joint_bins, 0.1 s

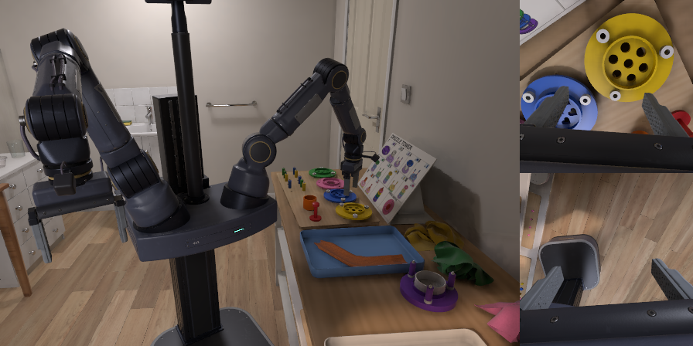R joints 3 9 -8 95 -19 73 -5, 410 -344 1099, 0 0 -100, 0 -100 0, 110. L joints 64 28 -33 98 25 40 -81, 71 627 865, 0 0 -100, 45 -89 0, 91. Torso joints 548. Base. Camera 1014 -330 1410, -82 46 -34, 50 87 -3

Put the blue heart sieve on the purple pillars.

128 128 128 128 128 128 128 255 142 134 130 118 133 134 116 225 128 128 128 128
